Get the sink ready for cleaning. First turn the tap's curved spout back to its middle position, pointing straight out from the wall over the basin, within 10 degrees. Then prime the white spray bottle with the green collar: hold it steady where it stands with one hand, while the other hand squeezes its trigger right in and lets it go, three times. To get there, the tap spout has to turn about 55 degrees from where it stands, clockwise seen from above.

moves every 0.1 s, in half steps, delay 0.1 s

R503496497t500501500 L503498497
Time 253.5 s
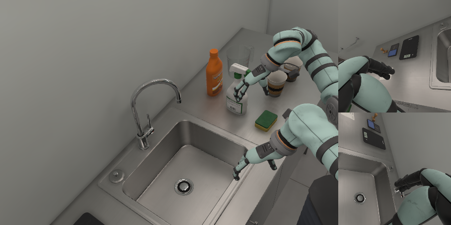C546 R547697447500600500401500486081t513490603i518589604m503589605e605690505 L534688368500600500599500514081t513510603i518411604m503411605e586642301

R499498502496508502500t500506501i500494501m500494500 L503498497505494494500
R495498509489522504500t500511501i500489501m500488500 L501496496510484485500
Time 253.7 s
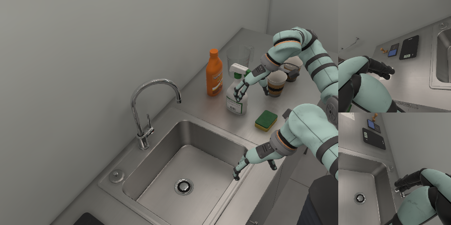C546 R547697447500600499401500487081t513490603i518589604m503589605e605690505 L534688368501600500599499514081t513510603i518411604m503411605e586642301

R486500517485530505500t500515501i500488501m500488500 L500496497513480479500
R476502524484532507500t500512500i500489500m500488500 L500498497514478478500
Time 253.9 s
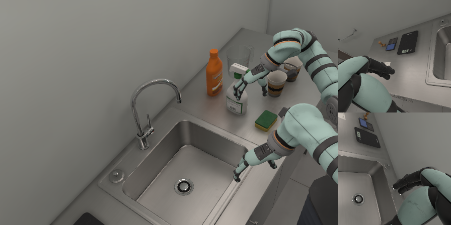C546 R545698449497600493400497500067t513500605i518579606m503580605e605692505 L534688368510599507597489523081t513510603i518411604m503411605e584644302

R466504534485532505500t500506500i500497500m500498500 L500498494514478478500
R456504542485532505500t501521498i500486499m500492499 L500498494514478478500
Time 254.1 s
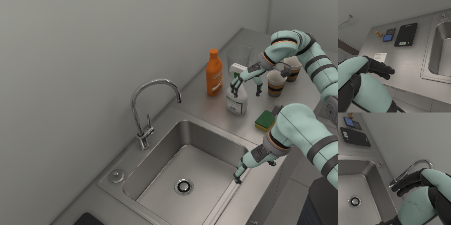C546 R541698453494599487401496513056t513506605i518574606m503575605e605695506 L534688368518597514593479531081t513510603i518411604m503411605e583645302

R451504548484532507500t500501500i500497500m500497500 L501498496514478478500
R446504551484532507500t501514499i500492500m500494500 L501498496514478478500
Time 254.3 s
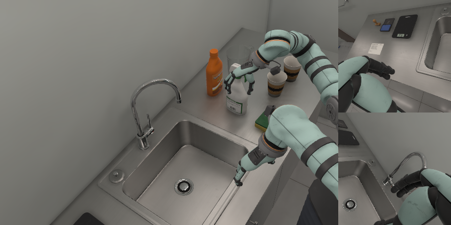C546 R536699457491598482403495522046t513513604i518569605m503573605e605696506 L534688368523595519589471535081t513510603i518411604m503411605e582645302

R440506557486532507500t500492500i500504500m500500501 L501500496514478478500
R435506560486532507500 L502500494515478479500
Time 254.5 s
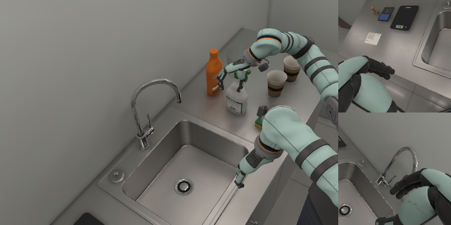C546 R528700464486596476407495537041t513516604i518568606m503570605e605698506 L534688368531591528581459542081t513510603i518411604m503410605e580647302

R434508562486532507500t499491500m500501500 L502498494515478479500
R432508560485534508500 L501498493514478478500
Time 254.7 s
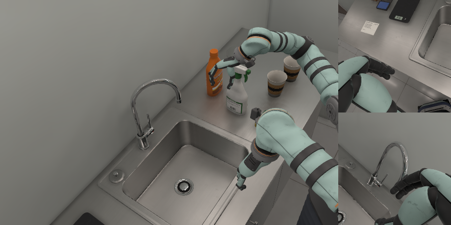C546 R520701472481594473413496549050t513509604i518571605m503572606e604698506 L534688368536586537573450546081t513510603i518411604m503410605e579649301

R432508560485534508500e483496496 L501500496514478478500
R434508559485532508500 L501500496514478478500
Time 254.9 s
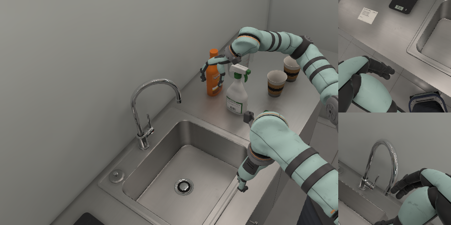C546 R512702478475592470420498560052t513507604i518571605m503571605e602697505 L534688368539581544564441549081t513510603i518411604m503410605e577651301

R433510556485532508500 L502500494514478478500
R436512550485532508500e464496490 L502500494514478478500
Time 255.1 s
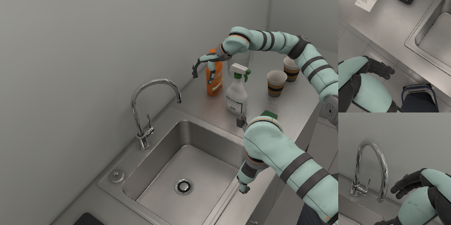C546 R504704485470589467428501569052t513507604i518571605m503571605e599695504 L534688368542574552554434551081t513510603i518411604m503410605e576653300

R441514544485534508500e458516490 L502500494515478476500
R445518537485534508500 L502500494515478476500
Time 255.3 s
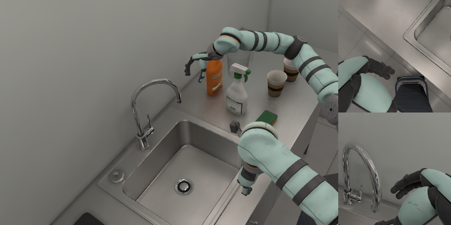C546 R496706490463587466437504578052t513507604i518571605m503571605e595696503 L534688367544567560543426551081t513510603i518411604m503410605e575655298

R444530523489524506500 L504500495514478478500
R441546510t500502500i500499500m500499500 L504500495514478478500
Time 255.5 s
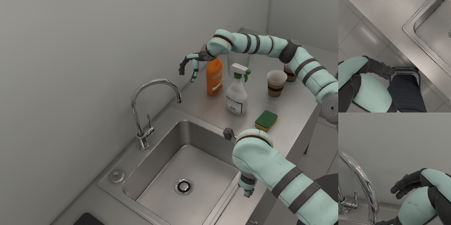C546 R490710493458584465445507583052t513507604i518571605m503571605e589700502 L534688367544560567532420551081t513510603i518411604m503410605e574657297

R450552497500504503500t500506500i500495500m500495500 L504500495515478479500
R467548483 L504500495515478479500
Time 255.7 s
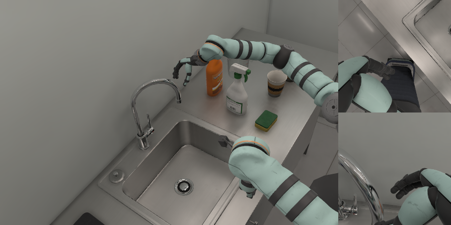C546 R483716494458584466446507584049t513509604i518570605m503570605e585704500 L533688368542552574521415548081t513510603i518411604m503410605e573659294

R484530481t500501500i500499500m500499500 L505498494514478478500
R496508489t501513498i500492499m500496499 L505500494514478478500
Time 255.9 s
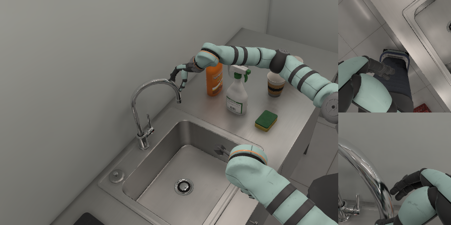C546 R481720492457584466446507584043t513512604i518567605m503567605e583707499 L533688367540545580509411545081t513510603i518411604m503410605e572662292

Rt500501500i500498500m500498500 L505500497512484484500
R504496498500500500500t501512498i500492499m500495499
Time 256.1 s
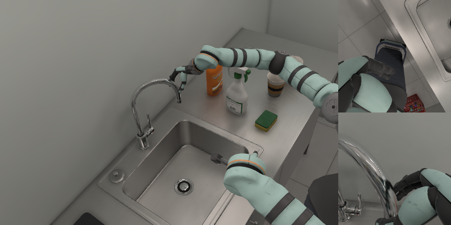C546 R481720491457584466446506584035t513517604i518564605m504566605e583707499 L534688367537538585500409541081t513510603i518411604m503410605e571664290

Rt500496501i500502501m500500501
Ri500502500m500501500
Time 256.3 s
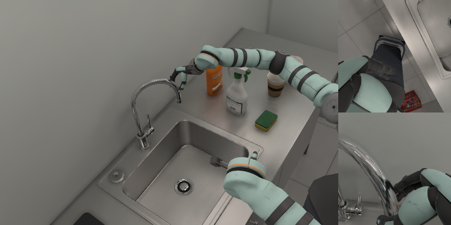C546 R481720491457584466446506584031t513519603i518562605m504564605e583707499 L534688367537538585499409541081t513510603i518411604m503410605e571664289

L504498498500500500500
hold
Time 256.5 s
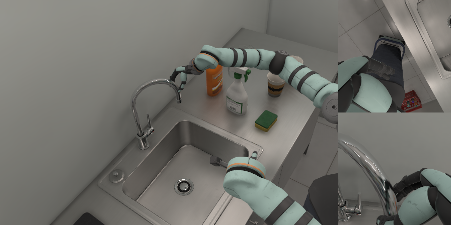C546 R481721492457584466446507584039t513514605i518565605m503566605e583707499 L534688367537538585499409541081t513510603i518411604m503410605e571664289

hold
R507492495 L503496497
R507492495
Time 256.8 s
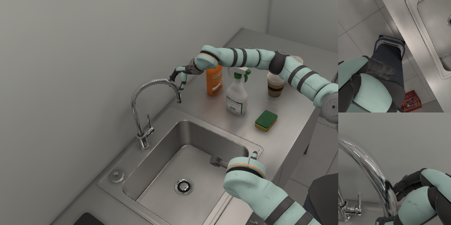C546 R481720491457584466446506584040t513514605i518565605m503566605e583707499 L534688367537538585499409541081t513510603i518411604m503410605e571664289

hold
hold
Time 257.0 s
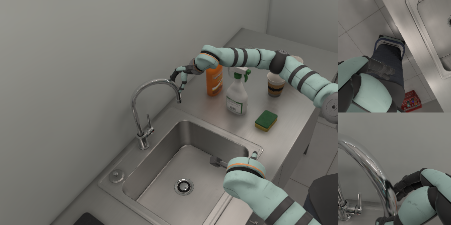C546 R481720491457584466446506584040t513514605i518565605m503566605e583707499 L534688367537538585499409541081t513510603i518411604m503410605e571664290

R505496494500502500500t500504500i500497500m500497500
R506496487500504500500t500505500i500491500m500491500
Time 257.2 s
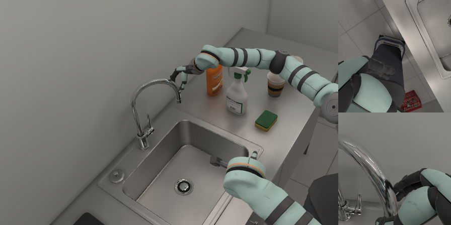C546 R481720491457584466446506584040t513514605i518565605m503566605e583707499 L534688367537538585499409541081t513510603i518411604m503410605e571664290

R508494478500506500500t500505500i500489500m500489500
R512494468500508500500t500505500i500496500m500495500
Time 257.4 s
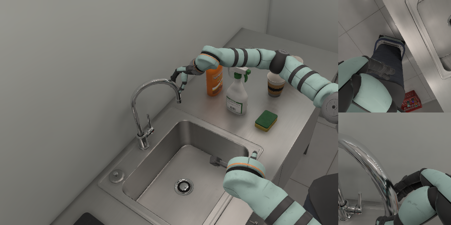C546 R482720490456584467448507585032t513517605i518561605m503562605e583706499 L533688367537538585499409541081t513510603i518411604m503410605e571664290

R512496458500512500500t500504500i500503500m500503500e493488496
R510496448500516500500t500504500m500505500e490482494
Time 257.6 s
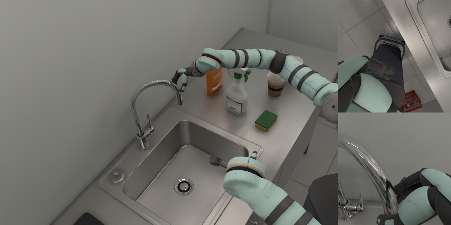C546 R483720486455584469451507587026t513519605i518558605m503558605e583705499 L533688367537538585499409541081t513510603i518411604m503410605e571664289

R508496441500518500500t499500500i500499500m500499500e481476489
R505496436500518500500t500503499i500494499m500495499e470474482 Le499498504
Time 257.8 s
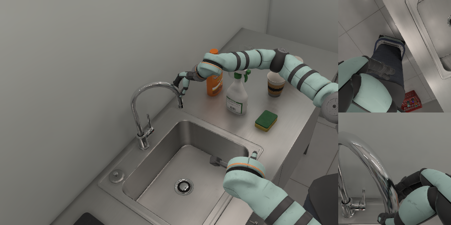C546 R483720480453584472457506590028t513521605i518562605m503562605e581702498 L534688367537538585499409541081t513510603i518411604m503410605e571664289

R501496432500520500500t500508498i500491499m500493499e460480476
R495496429500520500500t501512497i500490498m500493499e451482468
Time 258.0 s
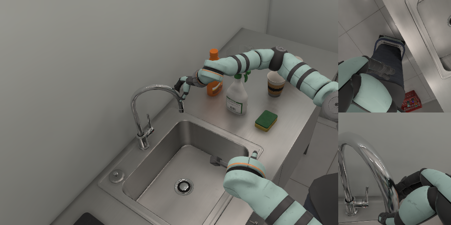C546 R484720473451584476464506593024t513522604i518558605m503559605e576699495 L534688367537538585499409541081t513510603i518411604m503410605e571664290

R488494431500520500500t501510497m500496499e448478463
R487494436500520500500t501510497i499492498m500495499e447474457 Le499502502
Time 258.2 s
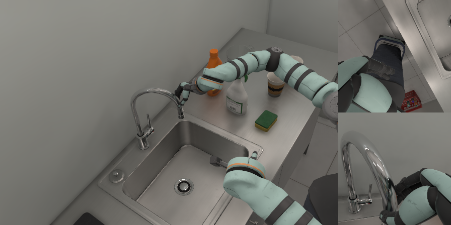C546 R482720466449584480472506596019t513525604i518556605m503556605e571697491 L533688367537538585499409541081t513510603i518411604m503410605e571664290

R484496442500518500500i499492498e451472453 L505498497
R482494447500516500500e454470452 Le497502503
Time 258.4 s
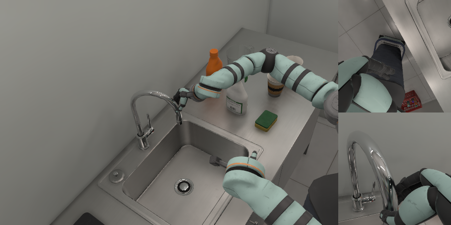C546 R480720459448584484480506598018t514526603i518556605m503556605e565693486 L533688367537538585499409541081t513510603i518411604m503410605e571664290

R482494456500514500500t499509497e458476454
R484494463500512500500e469480460
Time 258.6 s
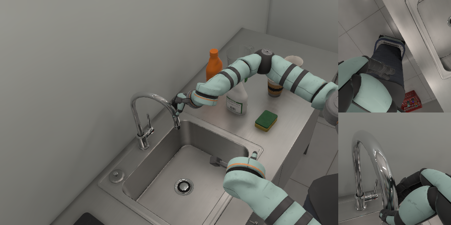C546 R477720454447584487486506599018t514525604i517556605m503555605e561690481 L533688367537538585499409541081t513510603i518411604m503410605e572664289

R489494472499508502500e476488469
R494494482500504500500e486494480
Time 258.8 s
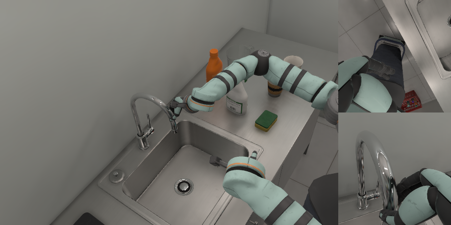C546 R475720451446584490490506599017t514526603i517556605m503555605e559689478 L533688367537538585499409541081t513510603i518411604m503410605e571664289

Re490494487
hold
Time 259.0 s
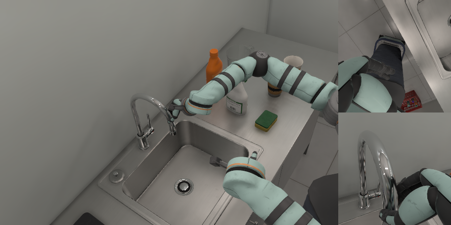C546 R474720450447584490492506599018t514526603i517556605m503555605e558688477 L533688367537538585499409541081t513510603i518411604m503410605e572664290

R505494497499500502500
hold
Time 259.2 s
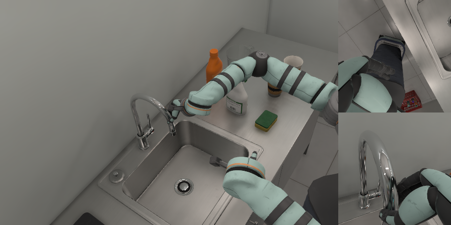C546 R474720450447584490492506599018t514526603i517556605m503555605e558688477 L533688367537538585499409541081t513510603i518411604m503410605e572664290

Rt497509498
hold
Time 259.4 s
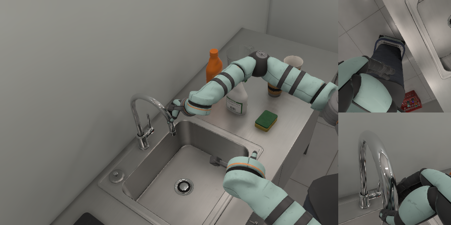C546 R474720450446584490492507599018t514526604i517556605m503555605e558688477 L533688367537538585499409541081t513510603i518411604m503410605e572664289

Lt515493502i501494498m500497500
Lt540468497i502483491m500486497
Lt551441483i503476485m500477493
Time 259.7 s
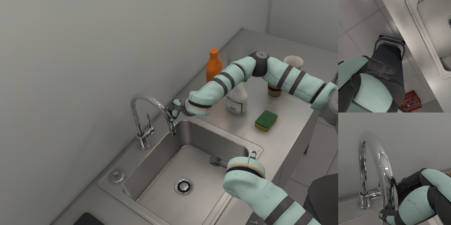C546 R474720450446584490492507599018t514526604i517556605m503555605e558688477 L533688367537538585499409541081t527504605i519406602m503407605e572664289

Lt534423466i504473479m500471487
Lt502429461m500477487
